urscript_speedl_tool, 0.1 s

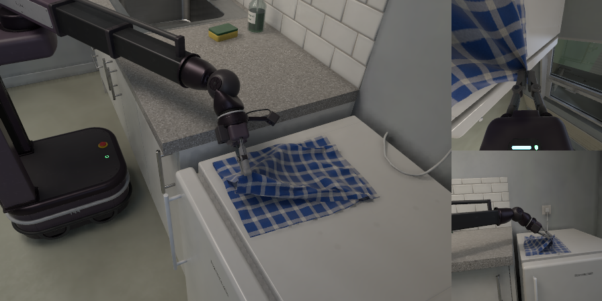R 57 536 539, 26 62 -74, 20 -78 -59, 2. Camera 1473, 2 66 75, 100 -3 0

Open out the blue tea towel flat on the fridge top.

speedl(in_tool([0.008, 0.019, -0.032, -0.19, -0.01, -0.02]), a=5)
rq_move(236)
